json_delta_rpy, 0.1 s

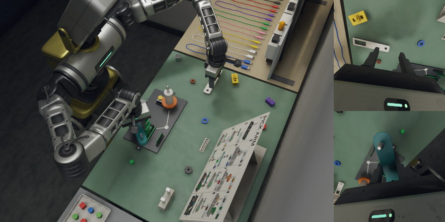R 286 -110 151, 0 -1 -100, -66 -75 1, 35. L 450 250 122, 0 0 -100, 1 -100 0, 56. Base. Camera 739 -546 1231, -31 43 -85, 88 48 -7

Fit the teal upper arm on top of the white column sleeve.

{"right": {"position": {"x": 3.6, "y": 21.3, "z": 6.6}, "rotation": {"roll": 0.0, "pitch": -0.1, "yaw": -3.5}, "grip": 0.23}}
